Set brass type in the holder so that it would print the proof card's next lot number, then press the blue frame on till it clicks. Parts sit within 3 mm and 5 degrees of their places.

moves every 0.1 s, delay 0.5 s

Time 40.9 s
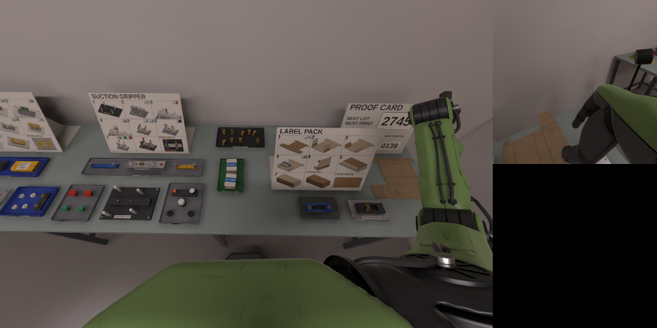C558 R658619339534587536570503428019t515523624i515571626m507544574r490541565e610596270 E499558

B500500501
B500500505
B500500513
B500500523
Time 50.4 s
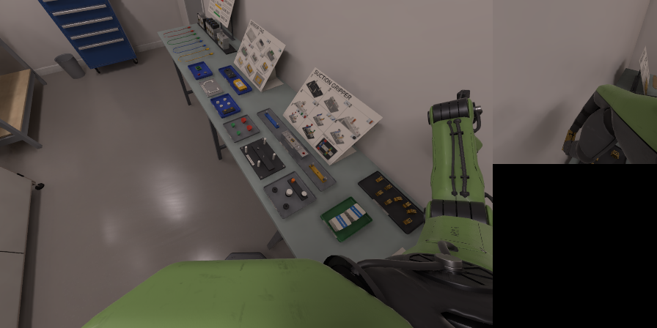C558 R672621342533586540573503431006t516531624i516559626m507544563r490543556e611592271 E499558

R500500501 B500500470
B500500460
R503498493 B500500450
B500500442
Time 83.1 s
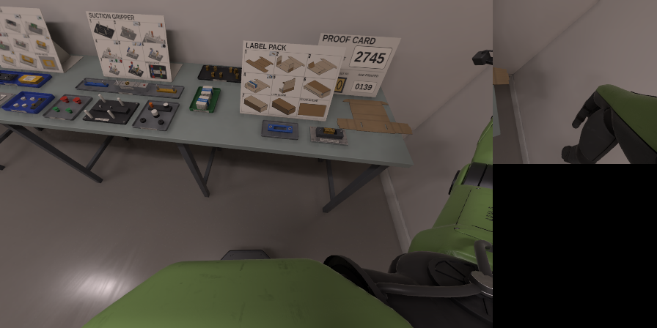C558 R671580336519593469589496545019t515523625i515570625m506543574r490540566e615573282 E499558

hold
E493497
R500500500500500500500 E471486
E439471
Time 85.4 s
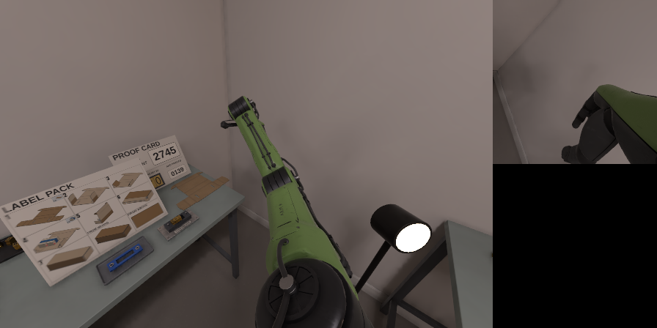C532 R517583425534594497522495597019t515523625i515570625m506543574r490540566e528578349 E442531

R496500500 B537502549
B543502556
B548503563
B552503568
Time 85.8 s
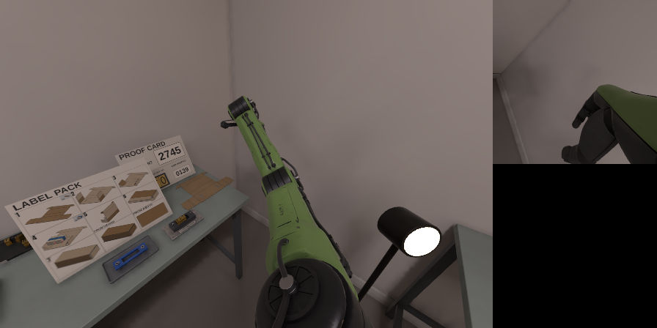C532 R517583425534594498522495597019t515523625i515570625m506543574r490540566e526578349 E442531

R497500499 B556504574
B559504577
B561504580
B562505582
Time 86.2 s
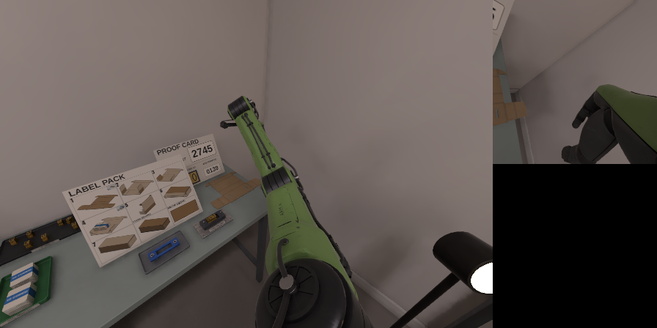C532 R517583425534594498522495597019t515523625i515570625m506543574r490540566e521578351 E442531

B562505583
B561505581
B559504577
B557504574
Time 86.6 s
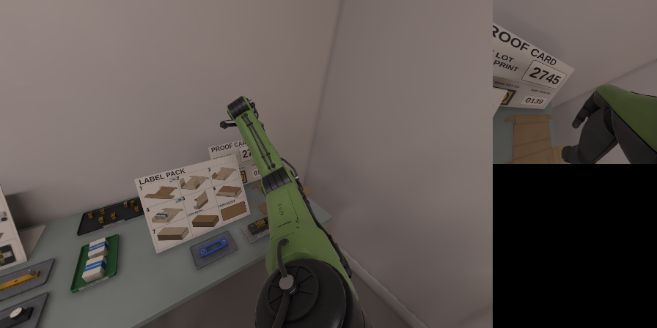C532 R516584424534594498522495597019t515523625i515570625m506543574r490540566e520578351 E442531

B554504570
B549504566
B544503558
B538503549
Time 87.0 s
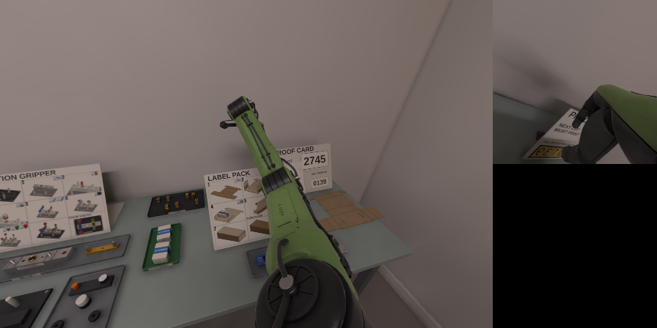C532 R517584424534594497522495597019t515523625i515570625m506543574r490540566e528578348 E442531

R503498498 B532502540
B525502531
B518501522
R502499500 B510501513
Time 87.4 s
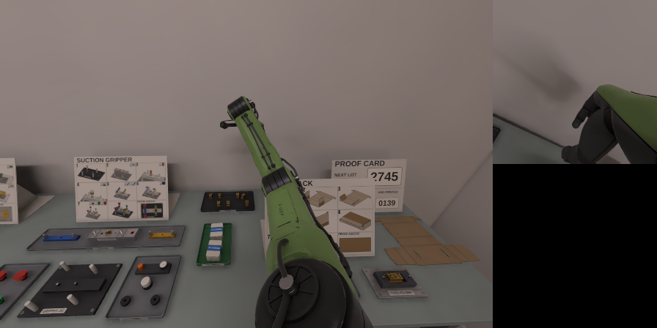C532 R517584424534594497522495597019t515523625i515570625m506543574r490540566e528578348 E442531

R504498500
R504498499
hold
hold
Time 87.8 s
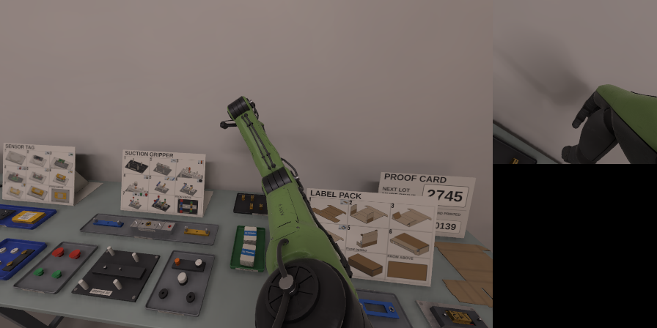C532 R517583424535594497522495597019t515523625i515570625m506543574r490540566e528578349 E442531

hold
hold
hold
hold
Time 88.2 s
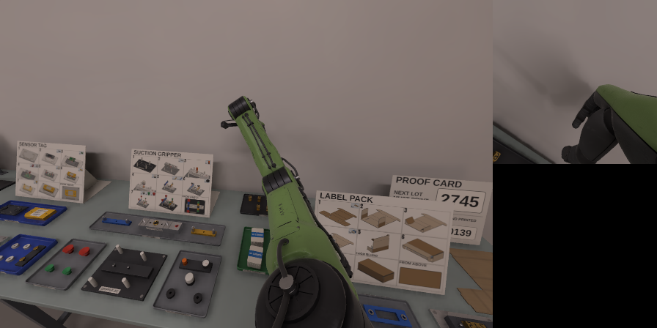C532 R517583425534594497522495597019t515523625i515570625m506543574r490540566e528578349 E442531

B500500500
R499504500e500504500
R499510500e500510500
R500516500e500516500
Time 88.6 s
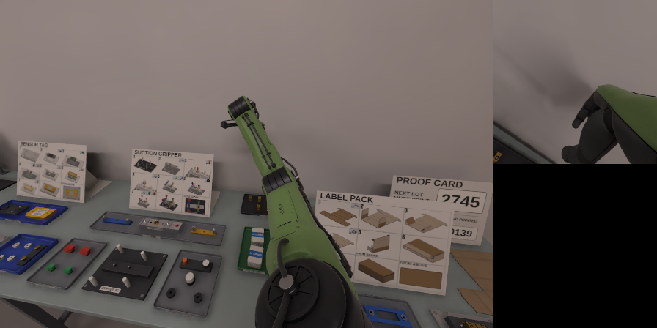C532 R517583425534594497522495597019t515523625i515570625m506543574r490540566e528578349 E442531

R501521500e500520500
R501525499e500524500
R500527499e501525499
R500526499e500524500
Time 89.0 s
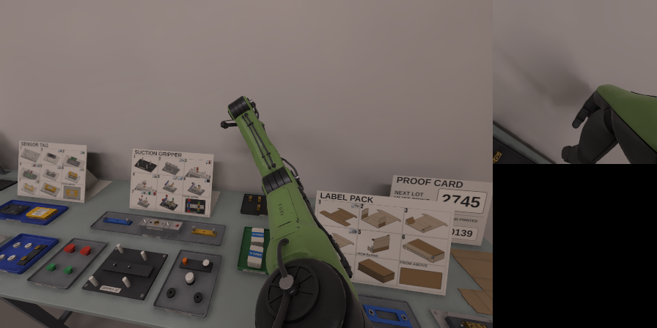C532 R517583425534594498522495597019t515523625i515570625m506543574r490540566e528578349 E442531

R500523499e500523500
R500523499e500523500
R500522499e500522500
R500524499e500523500
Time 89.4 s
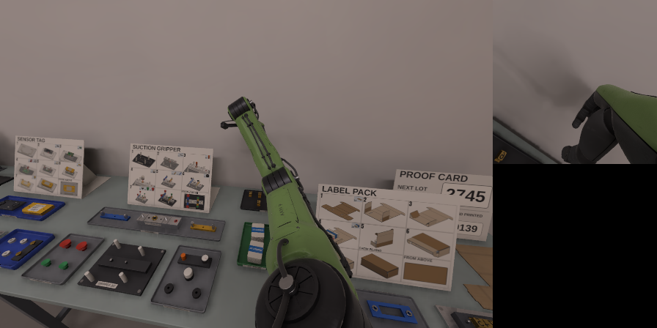C532 R517584425534594497522495597019t515523625i515570625m506543574r490540566e528578349 E442531

R500523499e500522500
R501523499e500522500
R501522499e500522500
R501522499e500522500
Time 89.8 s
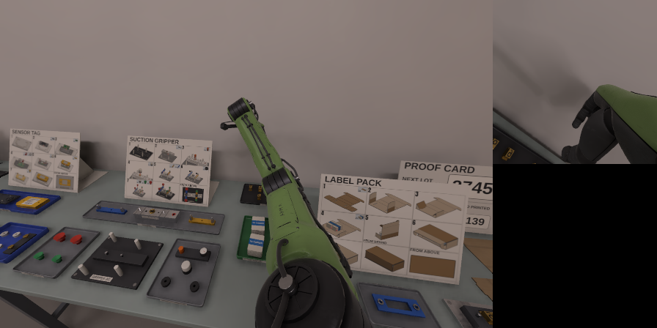C532 R517585425535594497522495597019t515523625i515570625m506543574r490540566e528579349 E442531

R500523500e500523500
R500523500e500522500
R500520499e500521500
R500514499e500517501
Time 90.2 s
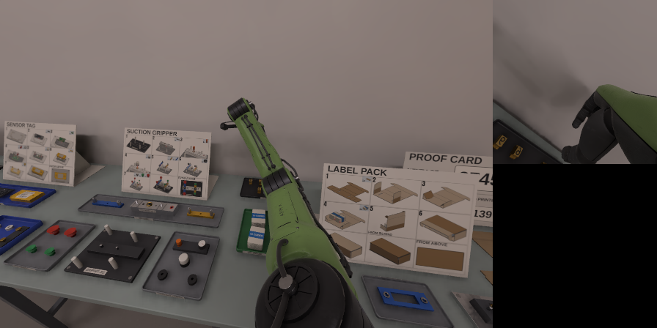C532 R517585425535594497522495597019t515523625i515570625m506543574r490540566e528579349 E442531

R500507499e500510500
hold
hold
hold
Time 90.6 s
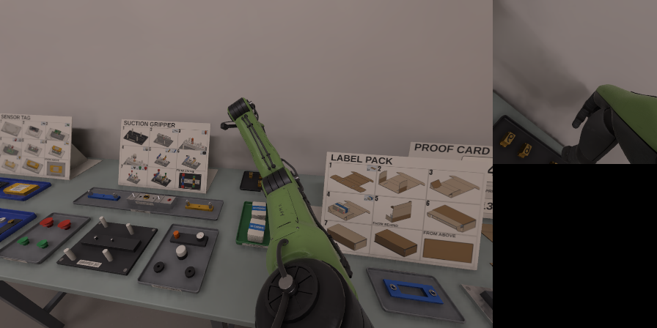C532 R517584425535594497522495597019t515523625i515570625m506543574r490540566e528580349 E442531

hold
R506506499499504500500
R513511498498508500500
R521517497497513500500
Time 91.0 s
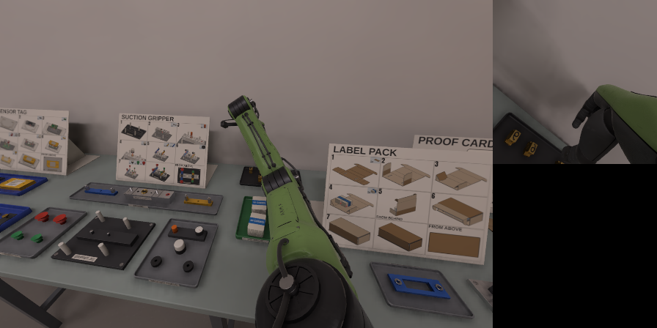C532 R517583425534594498522495597019t515523625i515570625m506543574r490540566e528578349 E442531

R527522497497516500500
R530524496497518499500
R531523494497518499500
R530522493497518499500
